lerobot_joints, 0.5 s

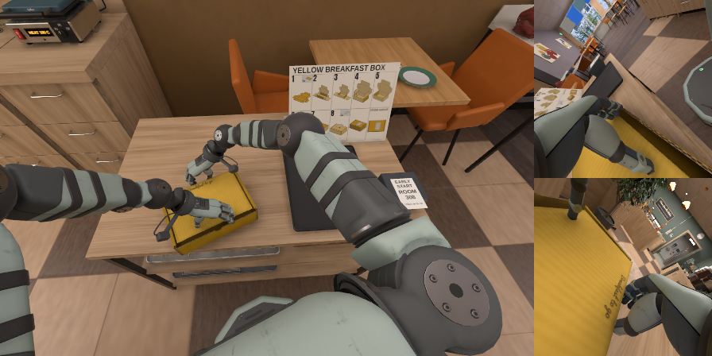R joints 93 3 25 50 -23 -40 -73, 589 -4 808, 1 10 -99, 7 99 10, 34, tips 7 17 105, 16 65 106, 4 61 105, -10 62 102. L joints 116 1 18 98 -22 -22 -89, 420 -2 826, 0 -1 -100, 26 97 -1, 81, tips 13 11 103, 18 -91 104, 3 -89 106, -11 -90 102. Torso joints 709. Base. Head -25 55. Camera 119 -30 1431, 52 -24 -82, -42 -91 0
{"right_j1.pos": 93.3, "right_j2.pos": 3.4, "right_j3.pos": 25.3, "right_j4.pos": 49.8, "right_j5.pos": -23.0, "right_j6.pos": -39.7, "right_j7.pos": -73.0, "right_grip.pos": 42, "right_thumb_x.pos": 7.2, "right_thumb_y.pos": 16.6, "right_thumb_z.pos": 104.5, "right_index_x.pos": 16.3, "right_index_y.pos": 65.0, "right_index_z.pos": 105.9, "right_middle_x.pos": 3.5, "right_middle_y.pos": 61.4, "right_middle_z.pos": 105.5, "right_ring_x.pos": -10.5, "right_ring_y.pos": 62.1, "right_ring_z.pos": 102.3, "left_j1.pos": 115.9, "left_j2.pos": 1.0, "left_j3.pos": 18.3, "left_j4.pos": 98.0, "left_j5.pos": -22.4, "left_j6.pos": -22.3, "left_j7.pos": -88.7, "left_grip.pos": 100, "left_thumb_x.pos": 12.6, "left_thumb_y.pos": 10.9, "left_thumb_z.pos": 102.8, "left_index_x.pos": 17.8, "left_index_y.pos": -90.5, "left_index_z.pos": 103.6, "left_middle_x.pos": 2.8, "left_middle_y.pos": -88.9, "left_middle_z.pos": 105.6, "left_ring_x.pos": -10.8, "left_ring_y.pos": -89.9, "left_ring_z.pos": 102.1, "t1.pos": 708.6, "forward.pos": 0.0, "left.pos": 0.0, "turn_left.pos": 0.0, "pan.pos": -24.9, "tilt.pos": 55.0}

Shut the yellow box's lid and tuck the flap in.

{"right_j1.pos": 101.8, "right_j2.pos": 13.8, "right_j3.pos": 23.8, "right_j4.pos": 58.5, "right_j5.pos": -27.2, "right_j6.pos": -41.4, "right_j7.pos": -73.2, "right_grip.pos": 0, "right_thumb_x.pos": 17.4, "right_thumb_y.pos": 59.4, "right_thumb_z.pos": 85.1, "right_index_x.pos": 17.0, "right_index_y.pos": 35.5, "right_index_z.pos": 96.5, "right_middle_x.pos": 3.5, "right_middle_y.pos": 44.9, "right_middle_z.pos": 100.3, "right_ring_x.pos": -10.5, "right_ring_y.pos": 58.1, "right_ring_z.pos": 102.3, "left_j1.pos": 124.9, "left_j2.pos": 5.8, "left_j3.pos": 18.1, "left_j4.pos": 105.4, "left_j5.pos": -20.5, "left_j6.pos": -21.9, "left_j7.pos": -86.8, "left_grip.pos": 100, "left_thumb_x.pos": 12.9, "left_thumb_y.pos": 10.2, "left_thumb_z.pos": 102.7, "left_index_x.pos": 17.8, "left_index_y.pos": -89.4, "left_index_z.pos": 104.5, "left_middle_x.pos": -0.8, "left_middle_y.pos": -87.3, "left_middle_z.pos": 105.4, "left_ring_x.pos": -10.9, "left_ring_y.pos": -89.6, "left_ring_z.pos": 102.2, "t1.pos": 708.1, "forward.pos": -0.1, "left.pos": 0.1, "turn_left.pos": 0.0, "pan.pos": -24.9, "tilt.pos": 55.0}
